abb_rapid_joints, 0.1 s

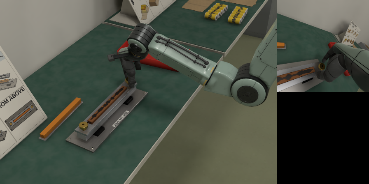R joints -23 13 98 -28 -86 46, 620 144 921, 0 0 -100, 89 -46 0, 23, tips 19 27 148, 20 86 150, 8 52 90, -13 49 79. Torso joints 740. Camera -263 871 1737, 60 -52 -61, -68 -74 -4
MoveAbsJ [-23.5,12.6,98.0,-27.9,-85.5,46.4], vmax, fine, tool0;
g_MoveTo 23.5;
Set_thumb [19.3,26.7,148.3];
Set_index [19.5,86.2,149.9];
Set_middle [7.6,52.3,89.8];
Set_ring [-13.3,48.6,79.3];
Set_torso [739.7];

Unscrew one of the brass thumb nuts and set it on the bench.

MoveAbsJ [-24.9,14.0,95.9,-31.2,-88.8,53.7], vmax, fine, tool0;
g_MoveTo 23.0;
Set_thumb [19.2,26.8,148.3];
Set_index [19.3,86.3,149.6];
Set_middle [7.4,52.7,90.1];
Set_ring [-13.3,48.6,79.4];
